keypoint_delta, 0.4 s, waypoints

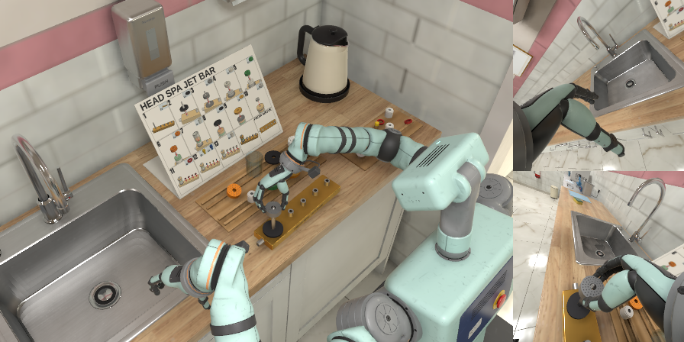R 30 1002 807, 3 94 -35, -100 1 -8, 34, tips 13 15 105, 20 61 105, 6 61 105. L -148 846 470, -1 100 0, 93 1 -38, 81, tips 13 10 103, 18 -89 104, 3 -90 105. Base. Camera 1118, -1 73 68, 100 1 0

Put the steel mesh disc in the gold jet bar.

R500542498486500498516499501t501517497i499492499m500492498 L500500500 B500500500
